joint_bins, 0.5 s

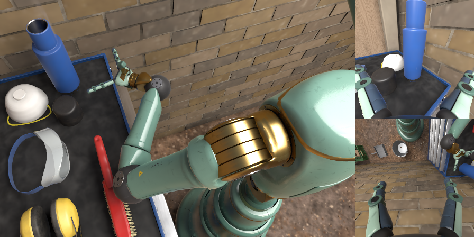R joints 130 -2 -83 54 121 -115 -25, 354 60 1387, 0 0 -100, 0 100 0, 83, tips 0 -50 96, 0 49 97. L joints 11 47 -25 117 138 87 -10, 409 359 1110, 64 77 0, 77 -64 0, 83, tips 0 72 80, 0 -72 81. Torso joints 506. Camera -103 346 1741, 42 -19 -89, -35 -94 4

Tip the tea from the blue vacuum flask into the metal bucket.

128 128 128 128 128 128 128 255 128 128 128 128 128 128 132 130 131 117 132 118 131 255 128 128 128 128 128 128 128
